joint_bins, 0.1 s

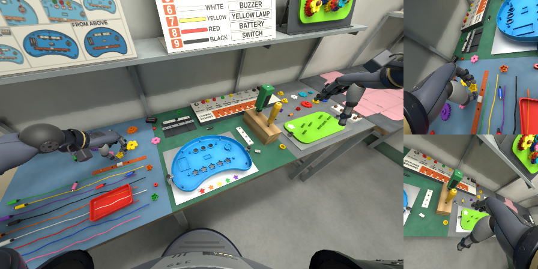R joints 4 108 10 116 94 -62 32, 468 -392 267, 0 0 -100, 100 0 0, 96, tips 15 -12 123, 21 106 124, 4 106 125, -13 107 122, -28 104 102. L joints 60 90 -70 128 75 -46 14, 427 320 79, 0 0 -100, -88 47 0, 18, tips 15 -29 124, 24 -62 126, 6 -63 125, -10 -41 62, -21 -40 55. Torso joints 605. Base. Head 0 49. Camera 128 0 533, 66 0 -75, 0 -100 0

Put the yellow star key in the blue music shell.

128 128 128 128 128 128 128 255 128 128 128 128 128 128 128 128 128 128 128 128 128 128 128 129 117 130 132 125 121 129 8 128 128 128 128 128 128 128 128 128 128 128 128 128 128 128 128 128 128 128 128 128
